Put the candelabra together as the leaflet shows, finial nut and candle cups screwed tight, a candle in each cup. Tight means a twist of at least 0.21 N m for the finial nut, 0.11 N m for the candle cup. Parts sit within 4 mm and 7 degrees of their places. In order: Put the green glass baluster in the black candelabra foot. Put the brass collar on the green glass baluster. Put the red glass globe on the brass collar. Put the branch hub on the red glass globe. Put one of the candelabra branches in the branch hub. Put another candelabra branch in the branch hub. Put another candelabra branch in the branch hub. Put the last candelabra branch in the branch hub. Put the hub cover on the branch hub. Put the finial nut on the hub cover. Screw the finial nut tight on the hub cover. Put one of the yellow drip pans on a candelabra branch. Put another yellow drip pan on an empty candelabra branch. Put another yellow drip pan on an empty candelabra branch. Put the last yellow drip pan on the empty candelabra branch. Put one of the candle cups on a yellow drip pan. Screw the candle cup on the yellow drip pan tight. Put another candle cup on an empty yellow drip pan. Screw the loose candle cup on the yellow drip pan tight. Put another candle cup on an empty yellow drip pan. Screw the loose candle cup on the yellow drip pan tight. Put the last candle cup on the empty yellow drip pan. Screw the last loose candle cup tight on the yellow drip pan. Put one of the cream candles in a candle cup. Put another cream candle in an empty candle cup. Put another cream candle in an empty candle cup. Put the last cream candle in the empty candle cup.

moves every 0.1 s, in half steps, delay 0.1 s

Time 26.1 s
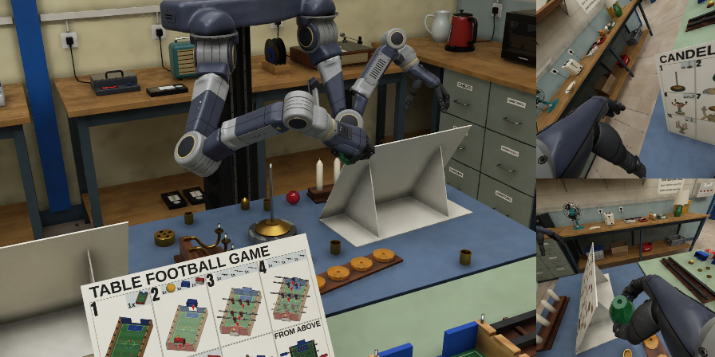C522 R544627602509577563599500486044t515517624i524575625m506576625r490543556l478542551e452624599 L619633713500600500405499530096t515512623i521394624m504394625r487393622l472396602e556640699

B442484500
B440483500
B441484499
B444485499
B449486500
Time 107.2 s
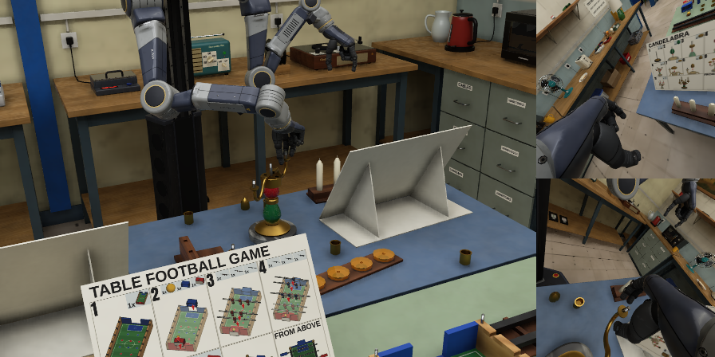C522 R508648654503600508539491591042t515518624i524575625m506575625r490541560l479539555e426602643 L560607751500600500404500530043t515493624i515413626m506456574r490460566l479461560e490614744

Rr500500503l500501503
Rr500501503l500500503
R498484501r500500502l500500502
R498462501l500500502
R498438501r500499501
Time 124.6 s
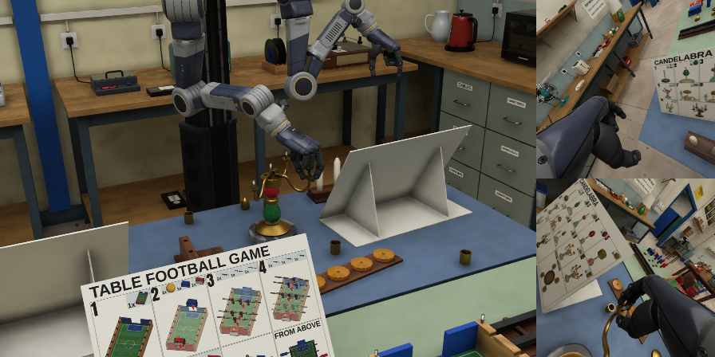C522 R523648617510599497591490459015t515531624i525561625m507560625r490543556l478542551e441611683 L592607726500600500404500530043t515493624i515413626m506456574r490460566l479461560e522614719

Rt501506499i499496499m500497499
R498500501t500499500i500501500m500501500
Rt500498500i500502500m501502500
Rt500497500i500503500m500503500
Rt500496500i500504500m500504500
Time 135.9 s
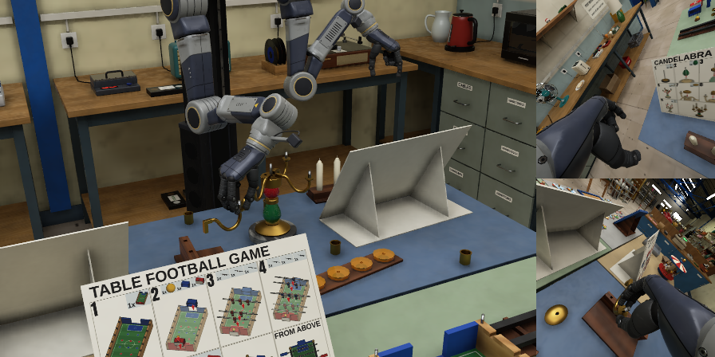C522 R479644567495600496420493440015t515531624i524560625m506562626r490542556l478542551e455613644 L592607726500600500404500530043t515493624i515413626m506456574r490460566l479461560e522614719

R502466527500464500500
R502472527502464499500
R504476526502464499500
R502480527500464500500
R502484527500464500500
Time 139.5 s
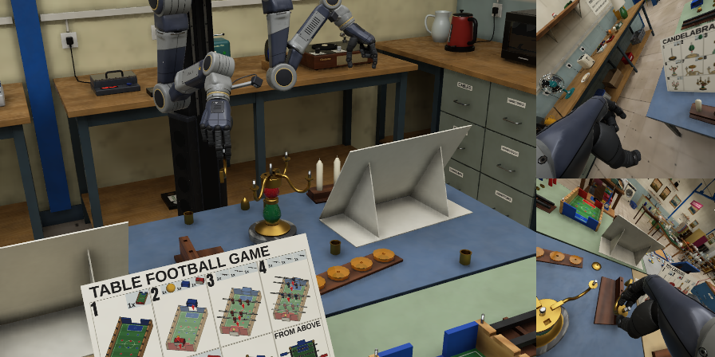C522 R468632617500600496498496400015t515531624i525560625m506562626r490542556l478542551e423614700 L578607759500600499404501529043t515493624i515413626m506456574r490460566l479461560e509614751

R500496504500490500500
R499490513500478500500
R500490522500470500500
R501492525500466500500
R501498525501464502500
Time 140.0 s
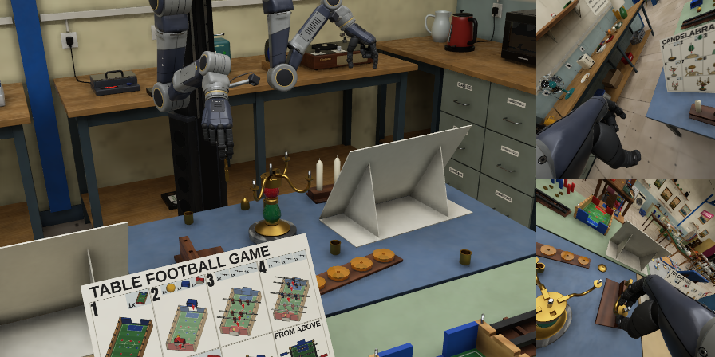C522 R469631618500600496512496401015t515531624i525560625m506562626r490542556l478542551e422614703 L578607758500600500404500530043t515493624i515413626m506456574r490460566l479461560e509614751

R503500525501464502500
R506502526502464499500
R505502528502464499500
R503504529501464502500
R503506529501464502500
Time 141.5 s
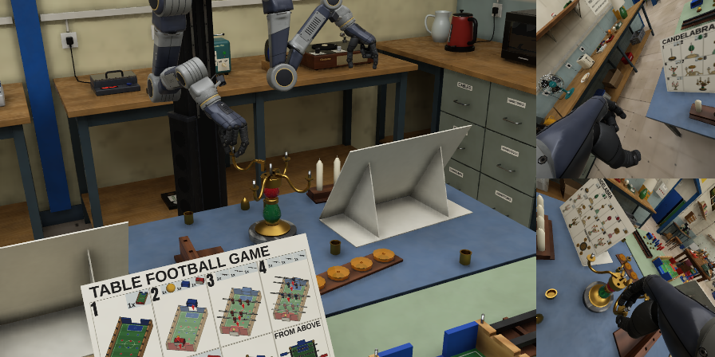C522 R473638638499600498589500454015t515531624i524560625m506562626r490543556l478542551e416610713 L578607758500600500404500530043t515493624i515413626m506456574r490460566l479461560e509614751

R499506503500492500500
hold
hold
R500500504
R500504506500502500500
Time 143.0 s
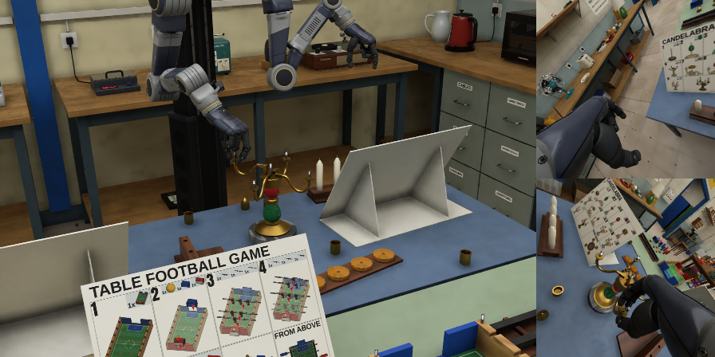C522 R474642640498600498591501459015t515530624i524559625m506561625r490543556l478542551e415610714 L578607758500600500404500530043t515493624i515413626m506456574r490460566l479461560e509614751

R498502501
R496502500
R496502500
R498502501
hold
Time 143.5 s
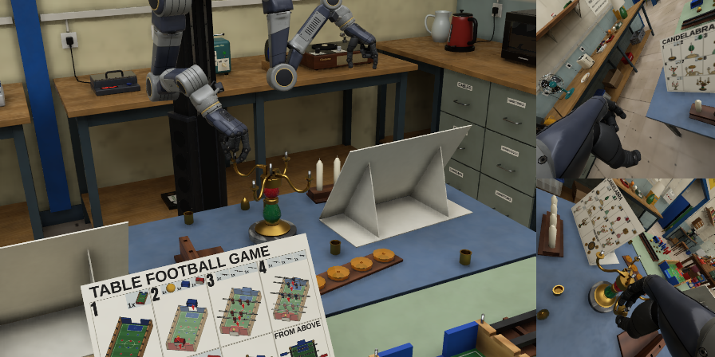C522 R473643640498600498591501459015t515530624i524559625m506561625r490543556l478542551e415610714 L578607758500600500404500530043t515493624i515413626m506456574r490460566l479461560e509614751

hold
hold
R497508503
R497516503
R499520503501500502500
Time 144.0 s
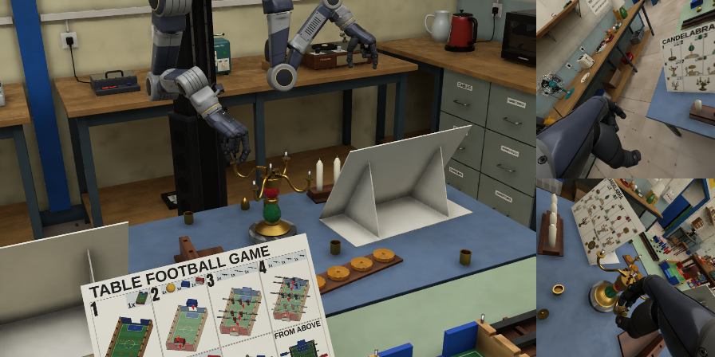C522 R473644640498600498591501459015t515530624i524559625m506561625r490543556l478542551e414610715 L578607758500600500404500530043t515493624i515413626m506456574r490460566l479461560e509614751

R498518501
R498510501
hold
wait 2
R498500501t501513496i498494498m500493497
Rt500499500i500499500m500499500
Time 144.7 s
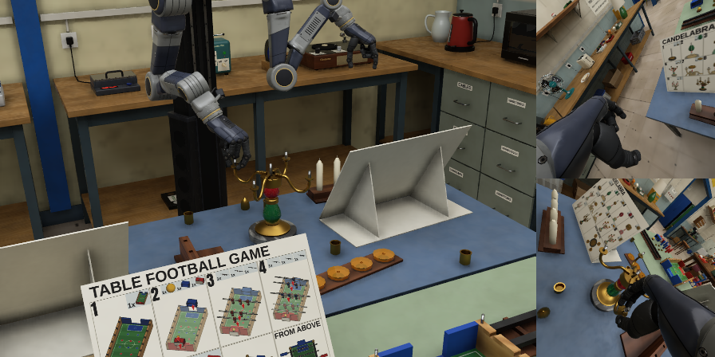C522 R473647640498600499591502459015t515530624i524559625m506561625r490543556l478542551e414609715 L578607758500600500404500530043t515493624i515413626m506456574r490460566l479461560e509614751

Rt500499500i500501500m500501500
Rt500498500i500503500m500503500
Rt500498500i500504500m500504500
Rt500493500i500509500m500508500r500499502l500499501
Rt500486500i500517500m500515500r500497503l501497503
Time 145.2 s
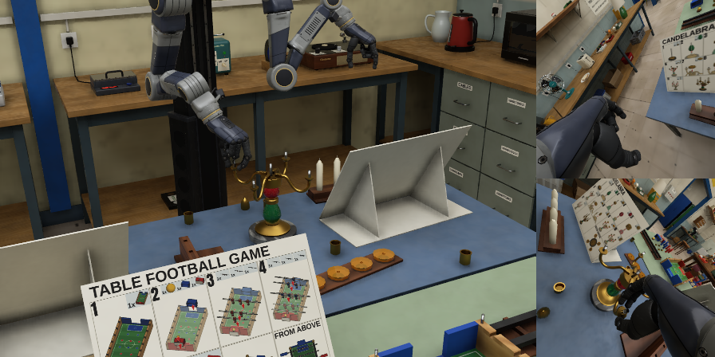C522 R473648640497600499591502459023t515526624i524563625m506565626r490543556l478542551e414609715 L578607758500600500404500530043t515493624i515413626m506456574r490460566l479461560e509614751

Rt500480500i499522500m500520500r500498506l501498505
Rt500482500i499521500m500520500r500499504
Rl500500502
Rr500500502l500500502
Rr500500502
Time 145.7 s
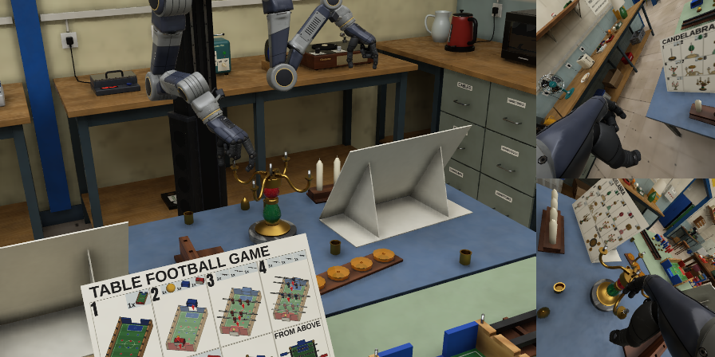C522 R473648640497600499591502459072t515504625i524591625m507590626r490540561l479539556e414609715 L578607758500600500404500530043t515493624i515413626m506456574r490460566l479461560e509614751

R497486503r500500502
R497460503r500500502l500500502
R500444483500504500500r500500502
R506442450500512500500r500500502
R511454425502518499500l501500501
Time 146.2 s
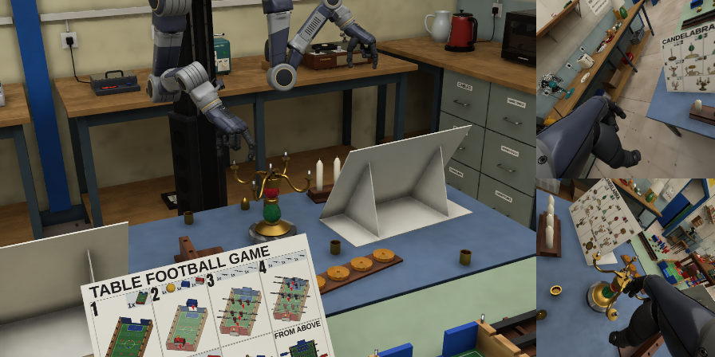C522 R473639637498600498590501457074t515502625i524591625m507591626r490540565l478539559e416611712 L578607759500600500404501530043t515493624i515413626m506456574r490460566l479461560e509614751

R513472411502520499500
R511486412502520499500
R507492424500518500500
R505494442497514499500
R505494457497512499500
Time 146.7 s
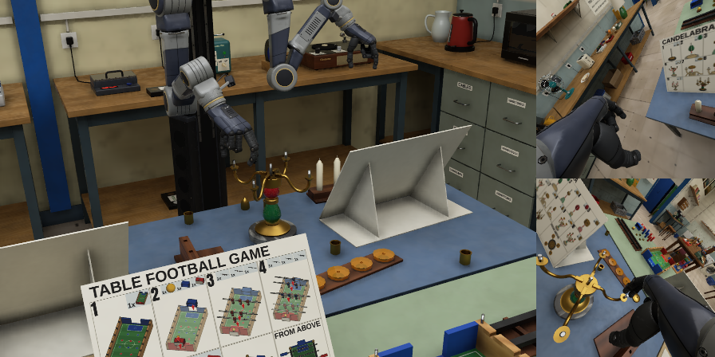C522 R477633615498600500581502442074t515502625i524591625m507591626r490540566l479539559e430615693 L578607758500600500404500530043t515493624i515413626m506456574r490460566l479461560e509614751

R502496473499510498500
hold
R499500498
hold
hold
B503499500
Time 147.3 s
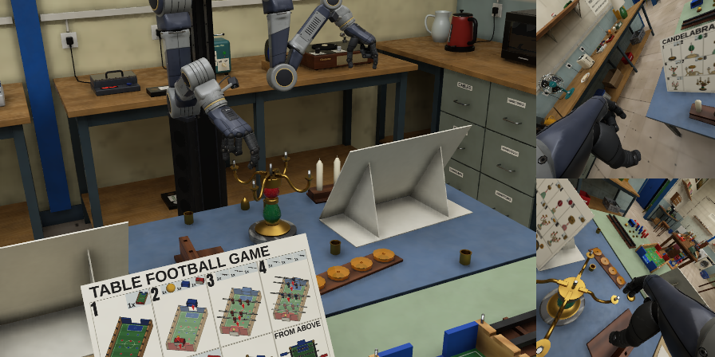C522 R478633609499600500578501437074t515502625i524591625m507591626r490540566l479539559e434615688 L578607758500600500404500530043t515493624i515413626m506456574r490460566l479461560e509614751

B513495500
B526490500
B537485500
B544482500
B546481500
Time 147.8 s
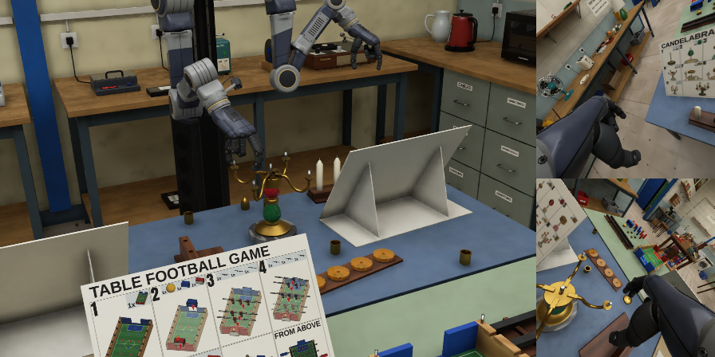C522 R481632601499600499578500438074t515502625i524591625m507591626r490540566l479539559e438615678 L582607750501600499404501529043t515493624i515413626m506456574r490460566l479461560e513614741

B544482500
B537485500
B526490500
B512495500
R496492512498500501500
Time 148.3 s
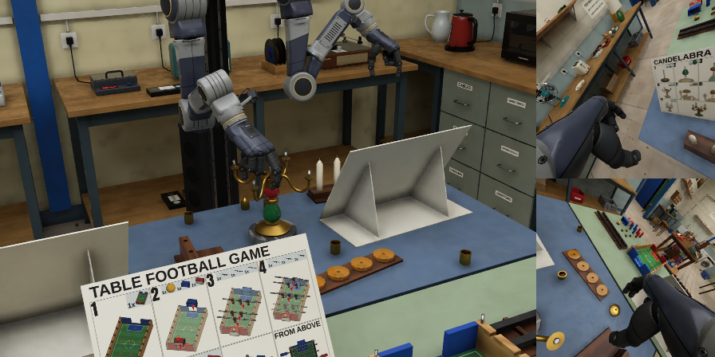C522 R491633577499600500578501438074t515502625i524591625m507591626r490540566l479539559e446615657 L592607726500600500404500530043t515493624i515413626m506456574r490460566l479461560e522614720

hold
hold
R503502497
hold
hold
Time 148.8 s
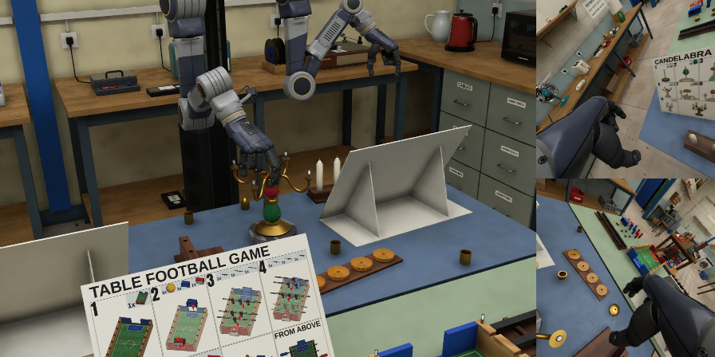C522 R490632579498600499578501438074t515502625i524591625m507591626r490540566l479539559e447615656 L591607728501600499404501529043t515493624i515413626m506456574r490460566l479461560e522614719

hold
hold
hold
R501498476500508500500
R509504445499514498500
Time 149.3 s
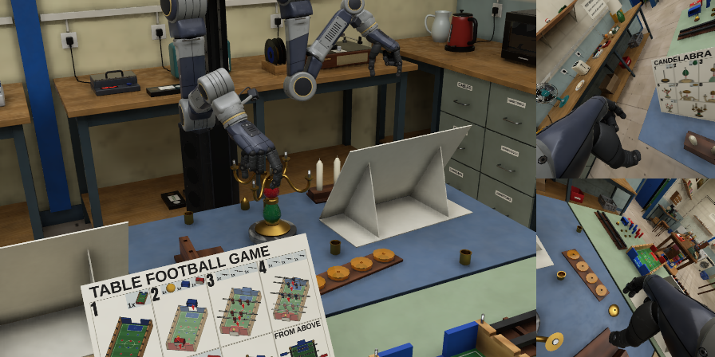C522 R491633578498600500578501438074t515502625i524591625m507591626r490540566l479539559e447615656 L591607727500600500404501530043t515493624i515413626m506456574r490460566l479461560e522614719

R513522428499516498500
R511542423499516498500
R507560431499514498500
R503572443497514499500
R503580454497512499500
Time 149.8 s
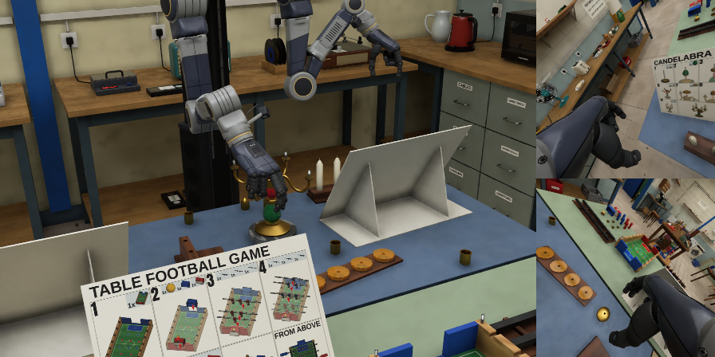C522 R494641559499600501569501427074t515503625i524591625m507591626r490540566l479539559e453614646 L592607726500600500404500530043t515493624i515413626m506456574r490460566l479461560e522614719

R503588463497508499500
R503592469497506499500
R504592477498506501500 L500500500
R502586484498506501500
R500578489497504499500
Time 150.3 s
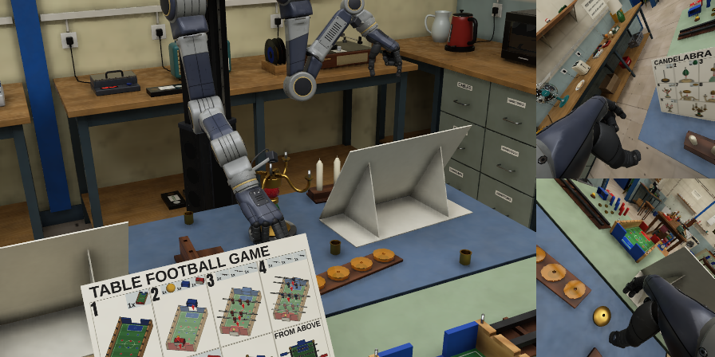C522 R495663550500600500563500422074t515503625i524591625m507591626r490540566l479539559e456612642 L591607727500600500404500530043t515493624i515413626m506456574r490460566l479461560e522614719

R498566494497504499500
R497556497
R497544499
R500532500
R501516502
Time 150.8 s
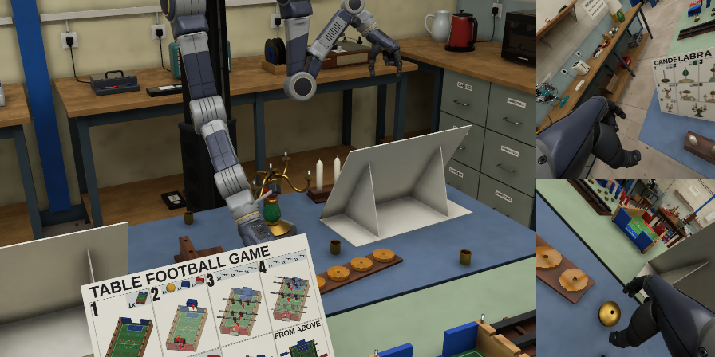C522 R496683547500600500561500420074t515503625i524591625m507591626r490540566l479539559e457611638 L591607726500600500404500530043t515493624i515413626m506456574r490460566l479461560e522614719

hold
hold
hold
hold
R500516500
R502534499499500498500
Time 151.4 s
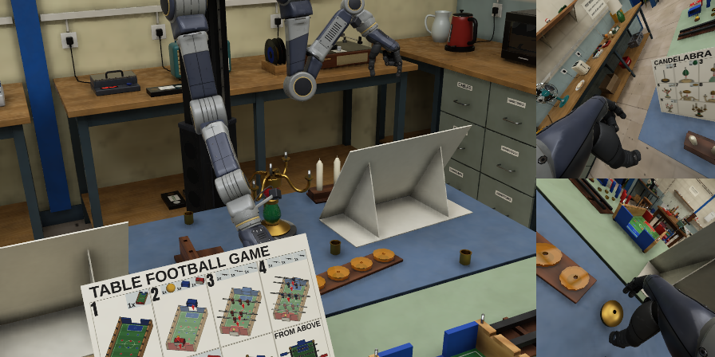C522 R496686547500600499561499420074t515503625i524591625m507591626r490540566l479539559e457611637 L591607726500600500404500530043t515493624i515413626m506456574r490460566l479461560e522614719

R502536499
R500532500
R500526500
R500518500
R499510503
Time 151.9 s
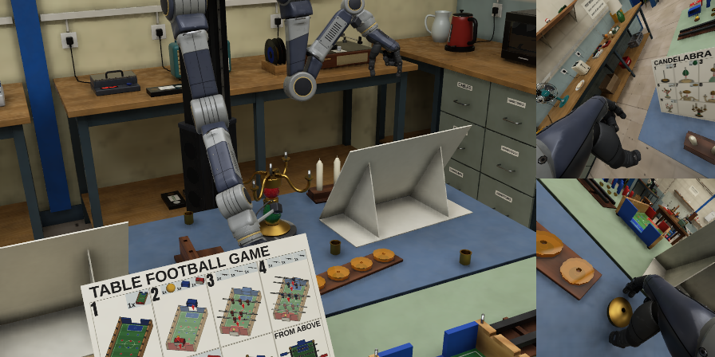C522 R497695546501600499561499420074t515503625i524591625m507591626r490540566l479539559e458609632 L591607726500600500404500530043t515493624i515413626m506456574r490460566l479461560e522614719

hold
hold
hold
R496502501t500504500i500496500m500496500
R496500501t500511500i500488500m500488500
R496500501i500488500
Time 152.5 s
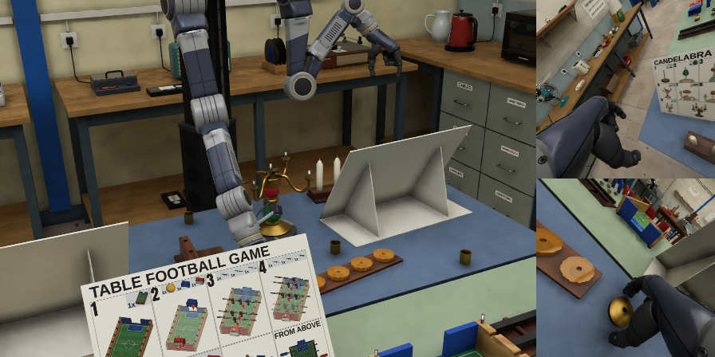C522 R497695546501600499561499420071t515503624i524589625m507590625r490540566l479539559e458609631 L591607726500600500404500530043t515493624i515413626m506456574r490460566l479461560e522614719

Rt500511500i500488500m500488500
Rt500511500i500499500m500495500
Rt500505500i500499500
Rt500506500i500497500m500498499r500500499l500500499
Rt501514499i499492499m500493498r500500497l500500498
Rt501520497i499490498m500491497l501500497
Rr500500497
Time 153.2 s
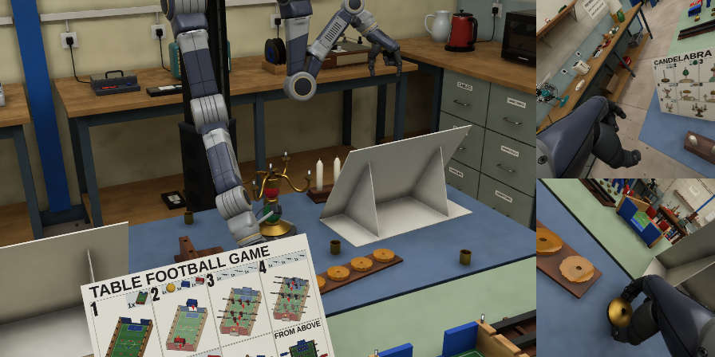C522 R496695546500600499561499420051t515511625i524577626m506577625r490540565l479539558e458609631 L591607726500600500404500530043t515493624i515413626m506456574r490460566l479461560e522614719

Rt501522497i499490499m500490498r500500497l501501497
Ri499490499
Rr500500497l500500498
Rl500500498
R499496503r500501497l500500498
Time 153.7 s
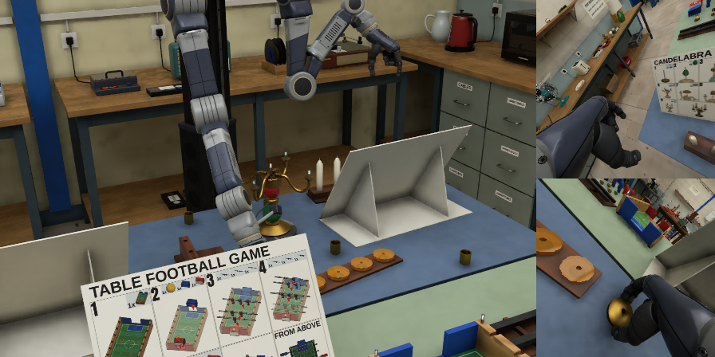C522 R496695546500600499561499420049t515512625i524576625m507575625r490540560l479540554e458609631 L591607726500600500404500530043t515493624i515413626m506456574r490460566l479461560e522614719

R499494503
R500488500t501522496r500501498l500501498
R500482500
R499486503
R499492503r499501499l500501499
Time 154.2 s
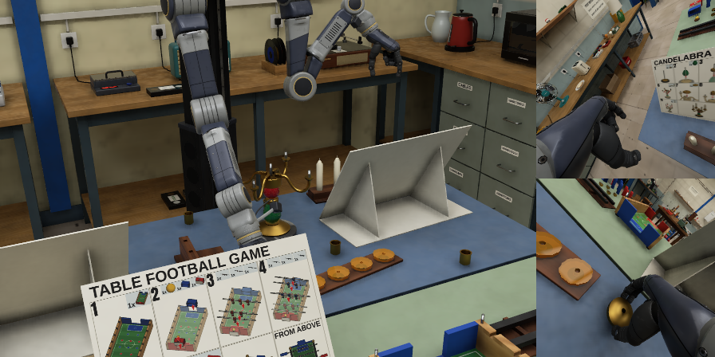C522 R496693546501600499561499420049t515512624i524576626m507576625r490541557l479541551e458609633 L591607726500600500404500530043t515493624i515413626m506456574r490460566l479461560e522614719

R499496503
hold
R499494503
R499472503
R499446503
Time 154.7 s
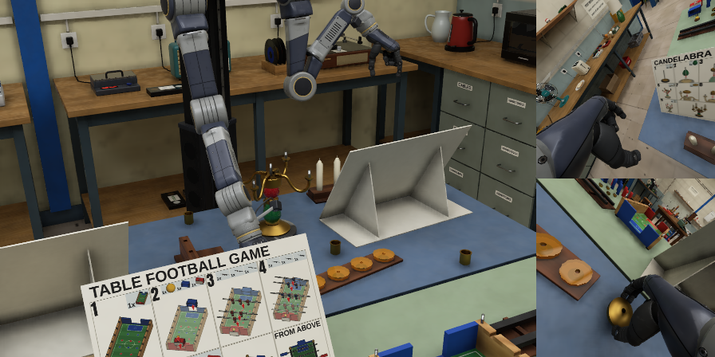C522 R496693546501600499561499420049t515512624i524576626m507576625r490542556l478542551e458610633 L591607726500600500404500530043t515493624i515413626m506456574r490460566l479461560e522614719

R498422507499496498500
R498408518500492500500
R500398528500488500500
R501398536500484500500
R498404546500480500500
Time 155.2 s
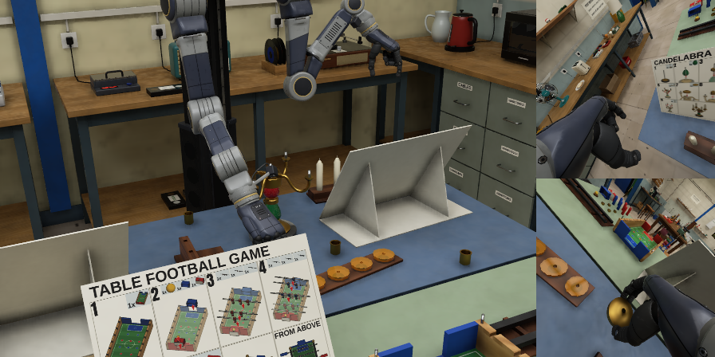C522 R496669550501600498566498425049t515512624i524576626m507576625r490542556l478542551e455613642 L591607726500600500404500530043t515493624i515413626m506456574r490460566l479461560e522614719

R500412556502478499500
R501418568503474501500
R502424577503472501500
R503432585502470499500t502521497r500501500
R502442594502470499500
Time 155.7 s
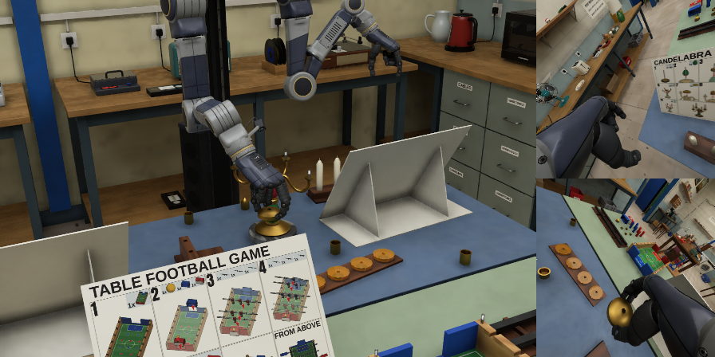C522 R497646568501600499581498441049t515512624i524576626m507576625r490542556l478542551e450615651 L591607726500600500404500530043t515493624i515413626m506456574r490460566l479461560e522614719

R502452598503468501500
R501458603503466501500
R502466604500466500500
R501476607500466500500
R502486609503464501500
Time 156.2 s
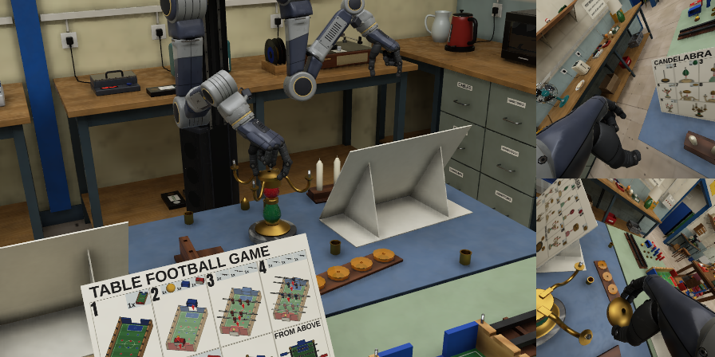C522 R497635592501600499594499465049t515512624i524576626m507576625r490543556l478542551e442615662 L591607726500600500404500530043t515493624i515413626m506456574r490460566l479461560e522614719

R503492606503464501500
R502500600502464499500
R501508590502468499500
R500514573502472499500
R500516556500476500500
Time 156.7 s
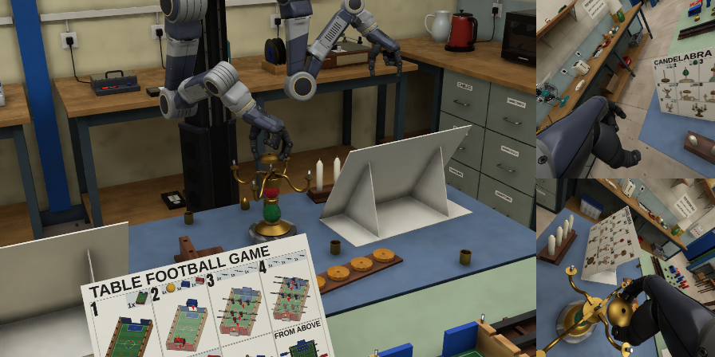C522 R498635621500600499600500499049t515512624i524576626m507576625r490543556l478542551e432613675 L591607727500600500404500530043t515493624i515413626m506456574r490460566l479461560e522614719

R499518537501482502500
R499516524503488501500
R499510513502494499500
R498502505
hold
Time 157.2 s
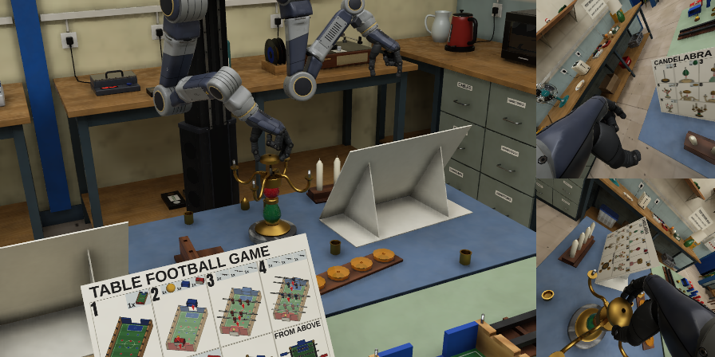C522 R498639629500600500599500512049t515512624i524576626m507576625r490543556l478542551e427611679 L592607726500600500404500530043t515493624i515413626m506456574r490460566l479461560e522614719

hold
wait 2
R499502498
R501506497
R501510497
R500510500
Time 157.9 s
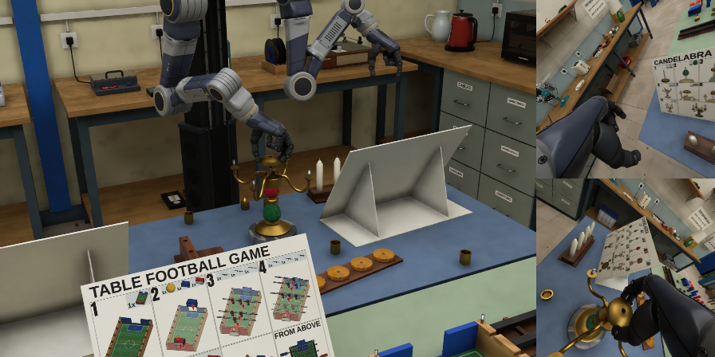C522 R498640628500600500599500512049t515512624i524576626m507576625r490543556l478542551e427611679 L592607726500600500404500530043t515493624i515413626m506456574r490460566l479461560e522614719

R498510501
R496510501
R496508501
R498508501
R498510501
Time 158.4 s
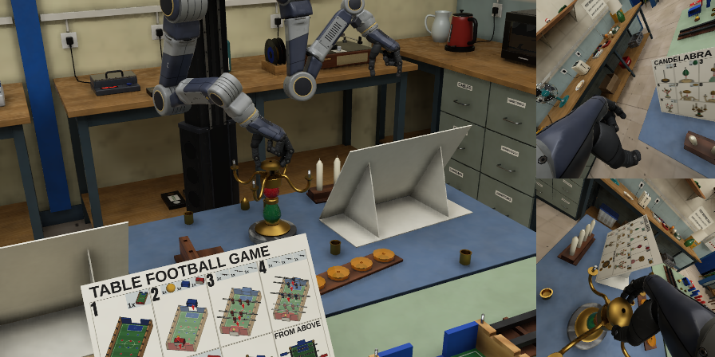C522 R498643628500600500599500512049t515512624i524576626m507576625r490543556l478542551e427611679 L591607726500600500404500530043t515493624i515413626m506456574r490460566l479461560e522614719

R498510501
R498510501
R499510503
R497510503
R496508501
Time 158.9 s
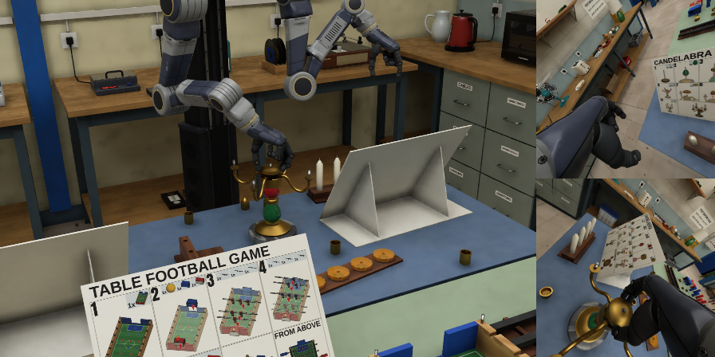C522 R498646628500600500599500512049t515512624i524576626m507576625r490543556l478542551e426610680 L592607726500600500404500530043t515493624i515413626m506456574r490460566l479461560e522614719

R498506501
hold
hold
R498498501
hold
hold
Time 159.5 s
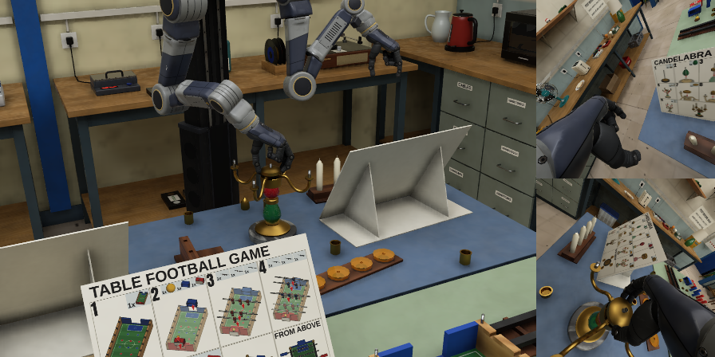C522 R498647628500600500599500512049t515512624i524576626m507576625r490543556l478542551e426610680 L591607727500600500404500530043t515493624i515413626m506456574r490460566l479461560e522614719

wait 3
R498500501t501511499i499494499m500495499
Rt500499500i500499500m500499500
Rt500499500i500502500m500502500
Rt500498500i500503500m500503500
Rt500497500i500504500m500504500
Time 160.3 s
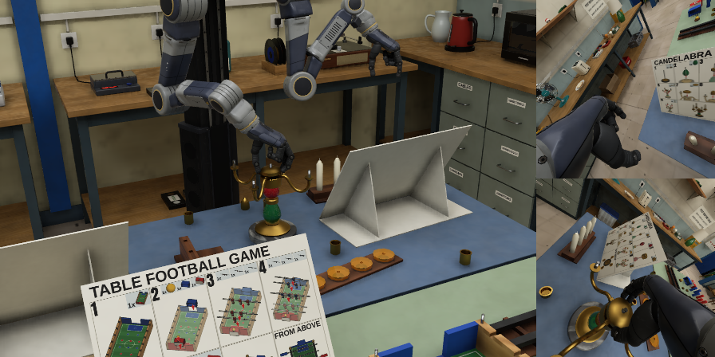C522 R498647628500600500599500512052t515510624i524577626m506577625r490543556l478542551e426610680 L592607726500600500404500530043t515493624i515413626m506456574r490460566l479461560e522614719

Rt500493500i500509500m500509500r500499502l500499501
Rt500491500i500512500m500513500r500498504l501498505
Rt500495500m500510500r500499503l500499504
Rr500499506l501498504
Rl500499504
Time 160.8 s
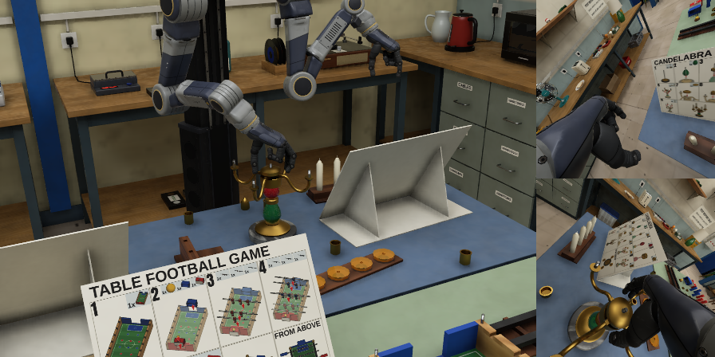C522 R498647628500600500599500512073t515502624i524590626m507590626r490541560l478540554e426610680 L591607726500600500404500530043t515493624i515413626m506456574r490460566l479461560e522614719

R496490501r500499505l501499504
R496474501r500500502
R498466501r500500502
R498468501
R498476501
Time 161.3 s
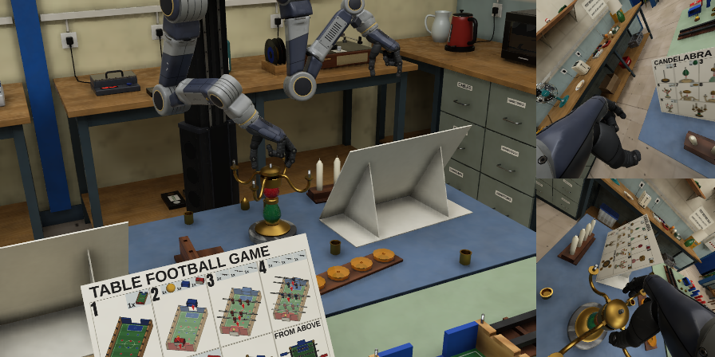C522 R498643628500600500599500512074t515502624i524591626m507591625r490540565l479539559e427611679 L591607726500600500404500530043t515493624i515413626m506456574r490460566l479461560e522614719

hold
hold
hold
B496502500
B486506500
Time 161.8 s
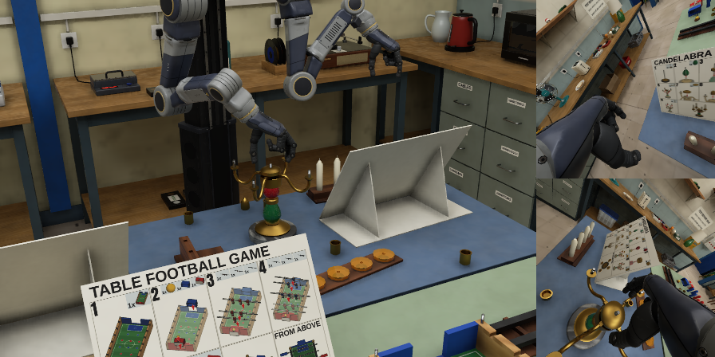C522 R498639628500600500599500512074t515502624i524591626m507591625r490540566l479539559e428611678 L592607726500600500404500530043t515493624i515413626m506456574r490460566l479461560e522614719

R496498506 B472512500
B460517500
Rl500500501 B453520500
B451521500
B455519500
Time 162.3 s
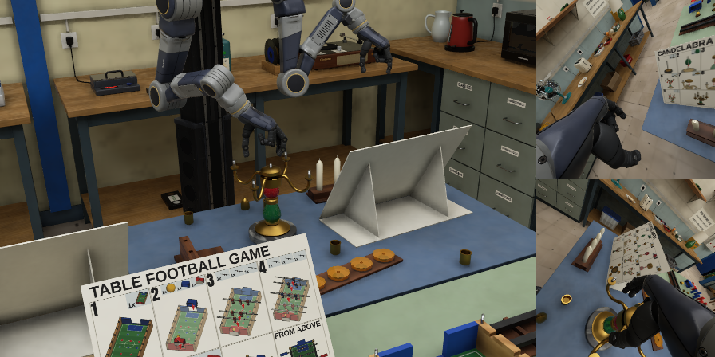C522 R493640641500600501599500512074t515502624i524591626m507591625r490540566l479539559e420610696 L586607739500600500404500530043t515493624i515413626m506456574r490460566l479461560e515614736

B465515499
B479509499
hold
hold
hold
